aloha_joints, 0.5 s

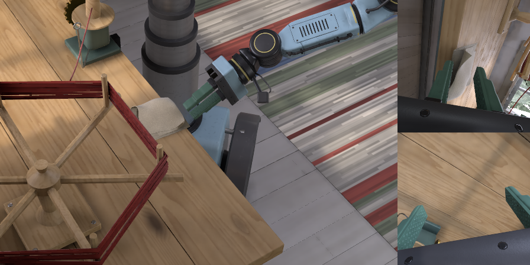R joints 97 70 -86 111 96 -99 41, 398 -361 230, 0 0 -100, 0 -100 0, 110. L joints 39 65 -87 128 159 23 -14, 362 136 31, 61 -64 -46, 32 -33 89, 30. Torso joints 234. Camera 1360 322 1067, -66 -11 -74, -21 98 4
[0.676, 1.140, -1.519, 2.226, 2.774, 0.399, -0.249, 0.27, 1.688, 1.222, -1.504, 1.930, 1.671, -1.722, 0.717, 1.00, 0.234]

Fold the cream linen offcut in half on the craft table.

[1.138, 1.057, -1.958, 2.210, 2.852, 0.488, -0.118, 0.27, 1.688, 1.222, -1.504, 1.928, 1.672, -1.723, 0.716, 1.00, 0.234]
